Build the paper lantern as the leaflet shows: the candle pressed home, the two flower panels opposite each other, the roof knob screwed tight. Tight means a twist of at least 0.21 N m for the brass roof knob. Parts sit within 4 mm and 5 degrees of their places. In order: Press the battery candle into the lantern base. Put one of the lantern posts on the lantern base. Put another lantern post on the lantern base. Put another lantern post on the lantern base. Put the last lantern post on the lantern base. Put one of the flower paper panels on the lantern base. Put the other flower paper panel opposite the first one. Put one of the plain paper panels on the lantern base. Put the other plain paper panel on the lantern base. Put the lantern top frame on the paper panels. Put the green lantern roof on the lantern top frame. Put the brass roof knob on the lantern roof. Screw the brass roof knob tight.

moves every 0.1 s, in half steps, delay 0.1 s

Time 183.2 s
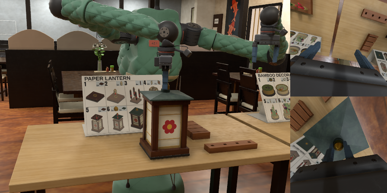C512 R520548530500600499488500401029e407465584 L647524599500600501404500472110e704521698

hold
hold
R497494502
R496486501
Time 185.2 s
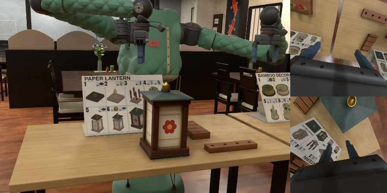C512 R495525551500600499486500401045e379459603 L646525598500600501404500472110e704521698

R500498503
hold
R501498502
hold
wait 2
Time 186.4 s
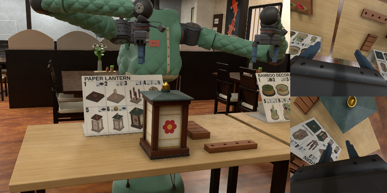C512 R496525551500600500486500401045e380459602 L646524598500600501404500472110e704521698

done
